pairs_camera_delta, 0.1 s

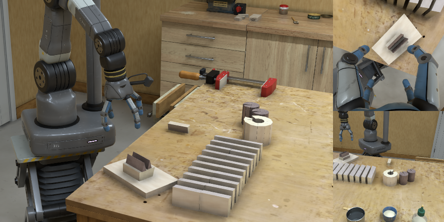R -121 24 1572, 14 91 40, -73 36 -57, 106, tips 0 -60 123, 59 0 123, 0 59 123, -59 0 123. Camera 772, 3 -93 -37

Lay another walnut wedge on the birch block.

done
